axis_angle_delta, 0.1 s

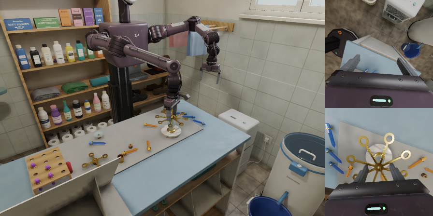R 591 -34 940, 1 0 -100, 37 -93 0, 62. L 490 390 1024, 0 0 -100, 94 34 0, 110. Base. Camera 1290 -660 1521, -68 54 -49, 62 79 1

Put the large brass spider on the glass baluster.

right position: -0.1 0.0 -0.2; rotation: -0.86 0.50 -0.08 0.2; gripper: 7.6
left position: 0.0 0.0 0.0
base: 0.0 0.0 0.0
